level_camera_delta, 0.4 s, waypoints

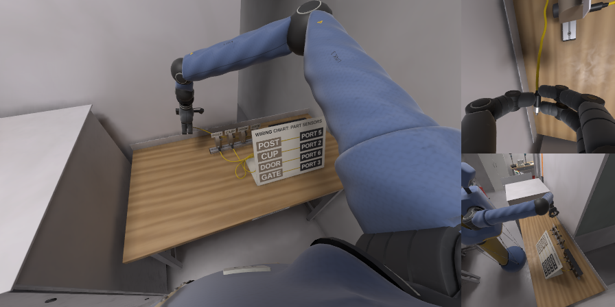R -243 593 720, -18 95 25, 12 27 -96, 5, tips 0 -16 158, 15 9 160, -15 14 159. Base. Head -15 48. Camera 767, 0 75 66, 100 0 0

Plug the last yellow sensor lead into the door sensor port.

R440420481516501516495t500507496i500493497m500494497 B500500500
